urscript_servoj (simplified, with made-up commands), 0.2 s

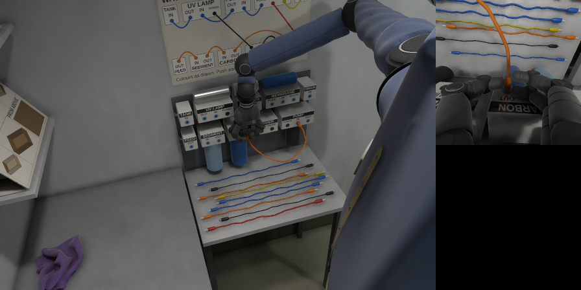R joints 73 74 -99 90 -62 -10 66, 643 -707 934, 6 -7 -100, 78 63 0, 11, tips 0 -18 159, 15 15 160, -15 16 160. Torso joints 936. Base. Camera 155 474 1883, 38 -70 -61, -91 -41 -9
servoj([1.2743, 1.2999, -1.7276, 1.5703, -1.0880, -0.1678, 1.1496])
rq_move(236)
set_thumb([0.000, -0.018, 0.159])
set_index([0.015, 0.015, 0.160])
set_middle([-0.015, 0.016, 0.160])
set_torso([0.936])
set_base([0.000, 0.000, 0.0000])

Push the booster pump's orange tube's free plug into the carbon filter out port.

rq_move(223)
set_thumb([0.000, -0.022, 0.159])
set_index([0.015, 0.020, 0.160])
set_middle([-0.015, 0.021, 0.160])
set_base([0.000, 0.000, -0.0001])
